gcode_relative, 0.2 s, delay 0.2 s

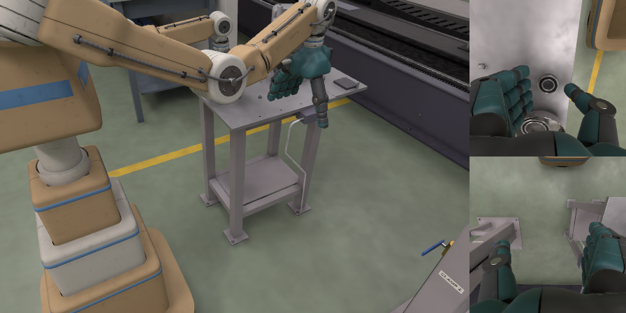R 659 -142 914, 0 0 -100, 0 100 0, 156, tips 0 -96 181, 43 93 184, 14 93 184, -14 93 184, -43 93 184. L 615 278 766, 2 0 -100, -100 0 -2, 69, tips 0 49 180, 43 -46 183, 14 -46 183, -14 -46 183, -43 -46 183. Camera 72 -784 1406, 38 67 -63, 87 -49 1

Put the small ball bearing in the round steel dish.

T1 G91 G1 X-0.4 Y-0.4 Z0.3
T2 G91 G1 X-0.2 Y0.1 Z-3.7 A0.0 B0.0 C0.0 S70.0
